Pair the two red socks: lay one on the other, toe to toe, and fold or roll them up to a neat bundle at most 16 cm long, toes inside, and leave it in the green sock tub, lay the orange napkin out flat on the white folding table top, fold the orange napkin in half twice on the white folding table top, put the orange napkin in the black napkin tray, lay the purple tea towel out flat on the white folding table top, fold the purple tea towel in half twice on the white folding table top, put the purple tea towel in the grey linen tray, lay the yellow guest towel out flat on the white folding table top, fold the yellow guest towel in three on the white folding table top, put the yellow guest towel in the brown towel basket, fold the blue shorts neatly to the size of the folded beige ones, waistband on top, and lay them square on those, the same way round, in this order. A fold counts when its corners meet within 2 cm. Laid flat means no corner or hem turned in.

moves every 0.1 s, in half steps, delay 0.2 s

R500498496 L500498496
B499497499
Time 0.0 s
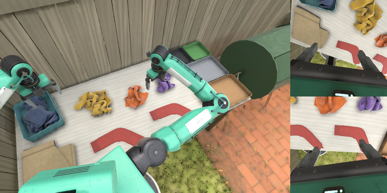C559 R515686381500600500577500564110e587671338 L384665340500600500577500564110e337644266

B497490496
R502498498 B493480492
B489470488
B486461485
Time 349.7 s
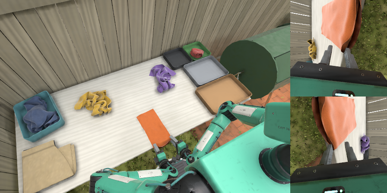C559 R545766325455547576479412542034e627710349 L517766311467547582520588458034e452701253

R508504486500500500505e514512484 L508504486500500500503
R510504482 L510504482
R510504480502500502505 L510504480500500500505
R510506482e508510486 L510506480
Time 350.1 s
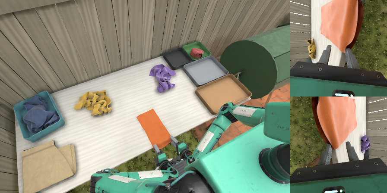C559 R546766323455547576479412542040e629712347 L518767309467547582520588458040e453702253

R510506482500500500505e516514480 L510508480500500500505
R510508480e520514478 L510508480
R510508478e516514478 L508508480
Re510508486 L506504486
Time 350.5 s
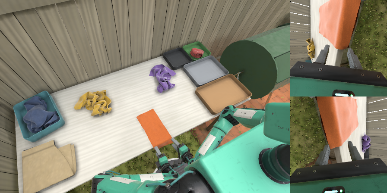C559 R548768319455547576479412542050e631714344 L520768305467547582521588458050e454704251

hold
hold
R502500498 L500500500
hold
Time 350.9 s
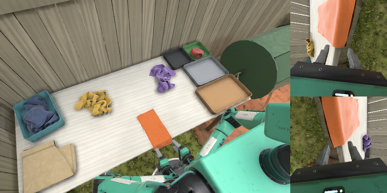C559 R549769317455547576479412542050e633716341 L521769303468547582521588458050e455705250

hold
hold
L500500498
hold
hold
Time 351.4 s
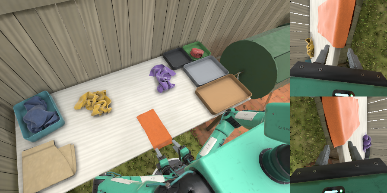C559 R549769317455547576479412542050e633716341 L521769303467547582521588458050e455704250

hold
R500504502500500500510 L500504502500500500510
R498510506500500500520 L500510506500500500520
R498514508 L500512508
R498514508500500500503 L500512508502500500503e506502512
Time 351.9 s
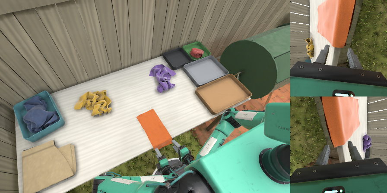C559 R549769317455547576479412542053e633716341 L520770303467547582521588458053e455704250

R494512514 L494512514
R490510520500500500503 L490510522500500500503
R489508524 L487510524
R490508522 L489508524
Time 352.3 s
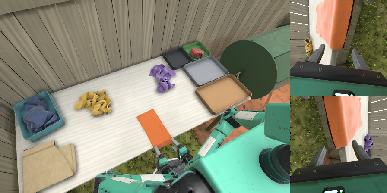C559 R548773319455547576479412542073e633716341 L519773306468546582521589458074e456705252

R492506522 L490504522
R492502520 L492500520
R492502518e494492514 L492500518
R494500516500500500496 L492500518500500502496
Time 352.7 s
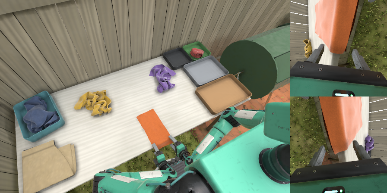C559 R545774324455547576479412542076e632715342 L517775311468547582521588458077e455704253

R496494508 L498496510
R502492498500500500497 L504490498500500500497
R504490492 L506488490
R508492488500500500497 L506490488500500500497
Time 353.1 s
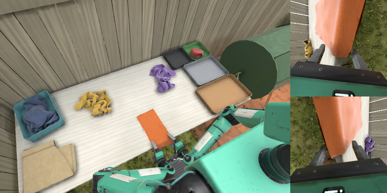C559 R543774328455547576479412542072e631714344 L515775314467546582520589458073e454703254

R508492486 L508492488e502500504
R506492486500500502497 L508494488500500500497
R506490488 L506492488
R506488488500500500497 L506490488500500500497
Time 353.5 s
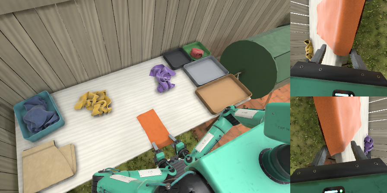C559 R544773326455547576479412542066e632714344 L516773312467547582520588458066e454703254

R506486488 L506488486
R506486488502500500496 L506488488500500500496
R506488490 L506486490
R506488492500500500496 L506484490500500500496
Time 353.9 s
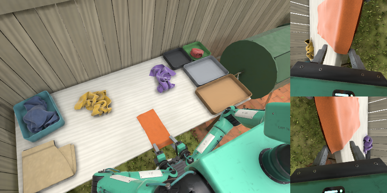C559 R545771323455547576479412543060e633715343 L517771310467547582520588458060e454703253

R504486492 L506484490
R504484492500500500496 L504486490502500500496
R504484494 L504488494
R504486496500500500496e498496508 L502488496500500500496
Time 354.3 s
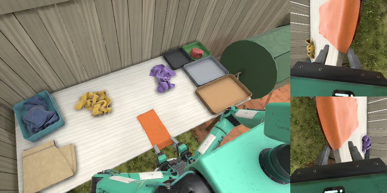C559 R546768322455547576479412542052e633715343 L518768308468547582521588457052e453703252

R502488498 L502488498
R502488498 L502488498
hold
hold
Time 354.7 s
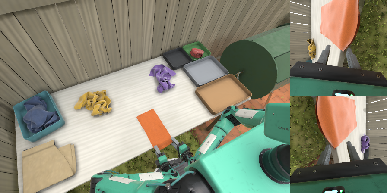C559 R547765321455547576479412542044e633714344 L519766307468547582521588458044e453702251

hold
hold
hold
R502506494500500500506 L500500500500500502497
R504512490500500500512 L498502504500500502504
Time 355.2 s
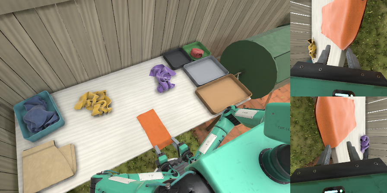C559 R547764321455547576479412542044e633714344 L519765307468547582521588458044e453702251

R504516490 L498504504
R504516494500500500507 L500504504500500500496
R504516500 L500504504e502498510
R502516504500500502507 L500504504500500500496
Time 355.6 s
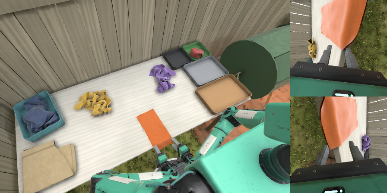C559 R547767319455547576479412542063e633715342 L518766308467547582520588458034e453702251

R500516506 L500504504
R498516504 L500502502500500500491
R494510508 L502504500
R492506516500500500504 L502506496500500500491
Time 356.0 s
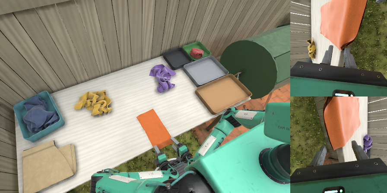C559 R547771320455547576480412542070e633716342 L518767309467547582520588458022e453702253

R492502520e492492514 L504506494
R492502520 L504506494500500500495
R492500518 L502504496
R494500514 L502504496500500500495
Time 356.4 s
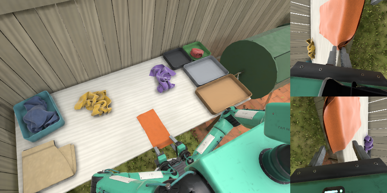C559 R545773324455547576480412542074e632715343 L518768308467547582520588458005e453702253

R496498512 L504504496
R496498510 L504502496
R498496506
R502494502500500500503
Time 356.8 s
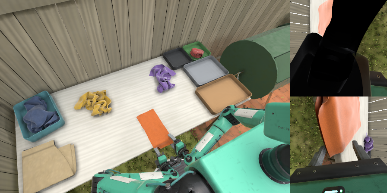C559 R544773327455547576480412542074e632714344 L519770308467547582520588458001e454703252

hold
R502494498502500500496
hold
hold
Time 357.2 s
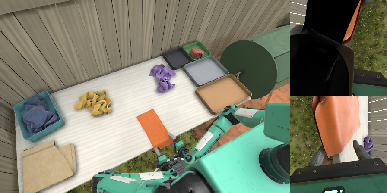C559 R544772328455547576480412542077e632713345 L519770308467547582520588458001e454703252

hold
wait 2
R502498500 L502496498502500500514
R502496500500500500497 L502492498502500500524
R502492498500500500507 L502492496
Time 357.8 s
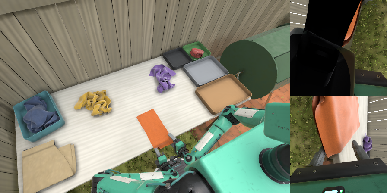C559 R544772328455546576480411542072e632714345 L519770308467547582520588458003e454703252

R502492494500500500497 L502492494500500500511
R504492492 L504492492
R504492490500500500496 L506494490500500500507
R504492492 L506498490
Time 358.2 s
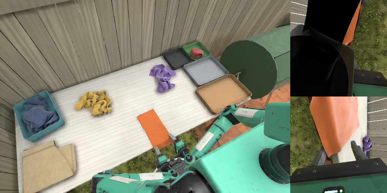C559 R544771327455547576479412542066e632713345 L519768307468546582520588458036e454703252

R504492494500500500496 L506502488500500500507
R504492494 L508504486
R504492492500500500496 L510506484500500500505
R504492494 L506508490
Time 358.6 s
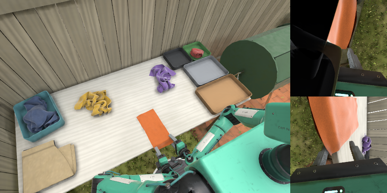C559 R544769326455547576479412542058e632714345 L520768305468547582521588458050e454704251

R504492496500500500496 L502512496500500502505e506504506
R504492498 L500512500e506502508
R502492498500500500495 L500512500500500500505e504502504
R502492498 L500510500
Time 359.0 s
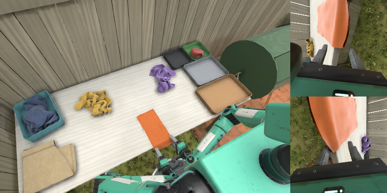C559 R545768325455547576479412542050e633714345 L521770303467546582520589458060e455705250

R500492498500500500495 L500508502500500500505
R500490500 L500504504
R500492500500500502490 L500504506500500500503
R502498498e496498506 L496504512
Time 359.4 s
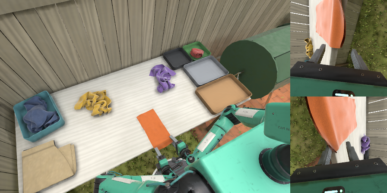C559 R545766325455547576479412542040e633713345 L520773304467546582520589458070e456705251

R504504496502500500490 L492506518500500500503
R504506494 L490506520
R504508492500500500490 L490504520
R504508492 L490502522
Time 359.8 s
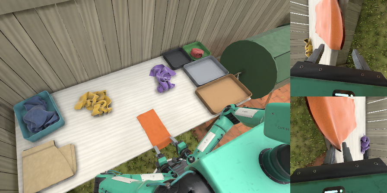C559 R545766324455546576479412542020e632713345 L519774307467546582520588458076e456705252

R504508492500500500495 L490500522
R504510492500500500495 L489500524
R504510494 L490500522500500500505e496492516
L494498514
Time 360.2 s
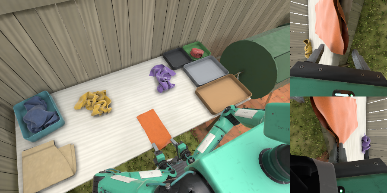C559 R546768323455547576479412542003e632714344 L516775312467547582520588458076e455704253

R502500498 L500496504500500500497
R502498498 L502496500
L500496500
L500496500
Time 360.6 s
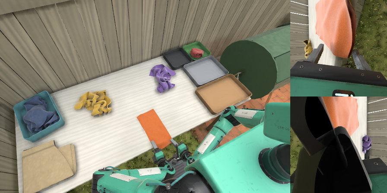C559 R546769322455547576479412542003e632715343 L515775314467547582520588458078e454703255

hold
L502498500
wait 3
L504500494510500504503
L508502490520500510497
